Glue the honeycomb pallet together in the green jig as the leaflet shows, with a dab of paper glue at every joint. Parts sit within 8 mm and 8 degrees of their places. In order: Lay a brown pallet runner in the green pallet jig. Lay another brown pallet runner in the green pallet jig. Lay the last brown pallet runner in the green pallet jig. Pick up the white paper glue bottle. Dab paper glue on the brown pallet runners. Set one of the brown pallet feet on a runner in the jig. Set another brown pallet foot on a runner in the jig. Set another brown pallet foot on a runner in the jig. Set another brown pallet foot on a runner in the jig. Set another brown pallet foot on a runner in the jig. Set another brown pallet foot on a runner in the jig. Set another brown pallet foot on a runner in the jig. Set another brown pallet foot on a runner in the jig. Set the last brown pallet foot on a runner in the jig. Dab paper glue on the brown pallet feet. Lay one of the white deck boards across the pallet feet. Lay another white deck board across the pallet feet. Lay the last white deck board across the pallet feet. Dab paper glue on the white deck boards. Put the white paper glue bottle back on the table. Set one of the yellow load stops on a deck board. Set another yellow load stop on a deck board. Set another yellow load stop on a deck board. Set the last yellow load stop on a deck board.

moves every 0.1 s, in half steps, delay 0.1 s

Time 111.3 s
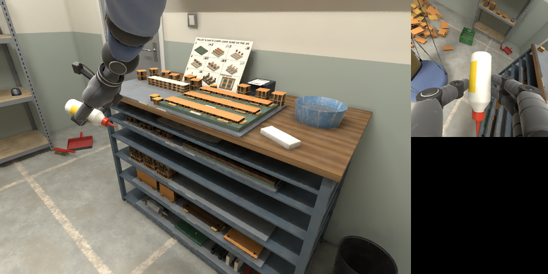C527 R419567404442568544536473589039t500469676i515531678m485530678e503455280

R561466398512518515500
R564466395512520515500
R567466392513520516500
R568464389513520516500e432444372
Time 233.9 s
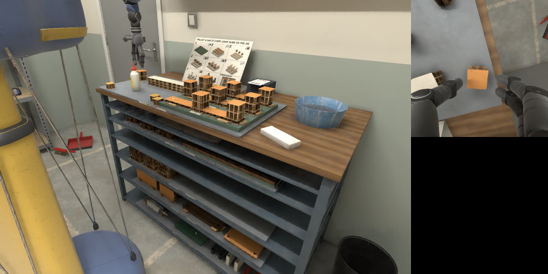C527 R398570630500600500450500586070t500453676i515546678m485546678e460443549

R499498496
hold
hold
R501510497
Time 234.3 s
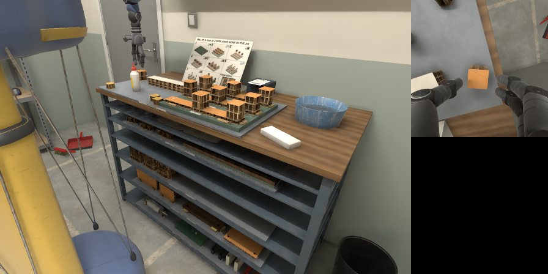C527 R398570629500600500450500586070t500453676i515546678m485546678e461443549

R505526496500502500500
R506544493
R504550494
R500546496502500499500
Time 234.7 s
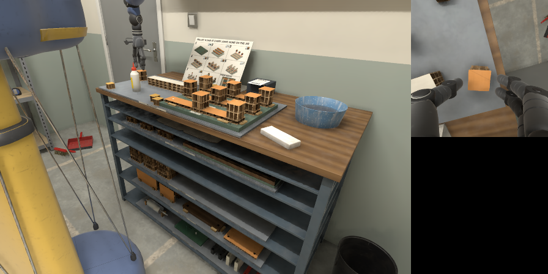C527 R399575629500600499450500587070t500453676i515546678m485546678e461446549

R497530499
R497514497
hold
hold
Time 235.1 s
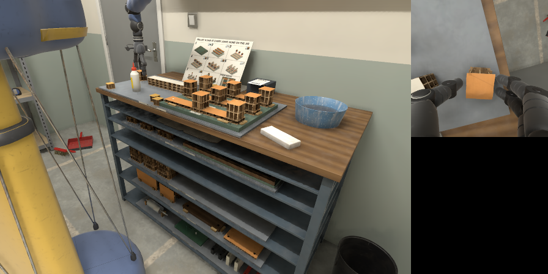C527 R399582629500600500450500587070t500453676i515546678m485546678e460451549

Rt500504500i500496500m500496500
Rt500511500i500489500m500489500
Rt500508499i500494499m500494499
R497498499t500502500i500498500m500498500
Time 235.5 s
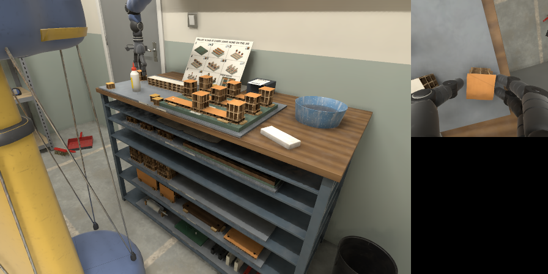C527 R400582628500600500450500587063t500457676i515542678m485542678e460451549

Rt500502500i500498500m500498500
Rt500514497i500488498m500488498
Rt500527492i500479495m500479495
Rt500532489i500475493m500475493
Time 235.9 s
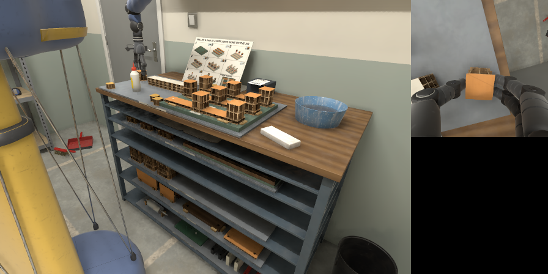C527 R399582629500600500450500587051t500463676i515537678m485537678e460451549

Rt500527491i500479494m500478494
Rt500526492i500479495m500479495
Rt500523493i500480495m500480495
Rt500522494i500482496m500481496
Rt500521494m500482496
Rt500520494i500483496m500483496
Rt500520495
Rt500519495i500484497m500484497
R496498500
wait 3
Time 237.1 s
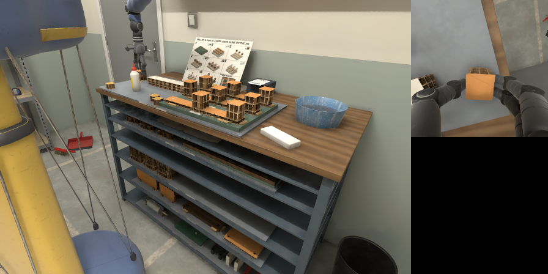C527 R399583629500600500450500587050t500464676i515536678m485536678e460451549

R499478496t500518496i500485497m500485497e495486504
R500456494t500517496i500486497
R511430474500498500500m500486497
R525420445500496500500
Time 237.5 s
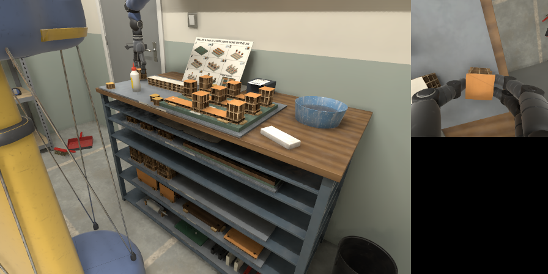C527 R399579629500600501450500587050t500463676i515536678m485536678e461448549

R542432416500494500500t500517496
R552458398498492501500e598464459
R557480385496490501500
R557488385497490499500
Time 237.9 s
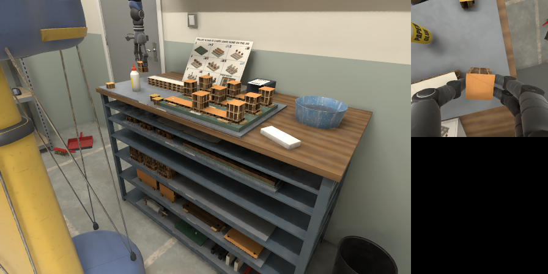C527 R407566613500600502447499585051t500463676i515536678m485536678e480438542

R557496383497490499500
R555496383496490500500e587492444
R557496385496490501500e587492437
R557496385498490501500t500516496i500487497m500487497e584492434
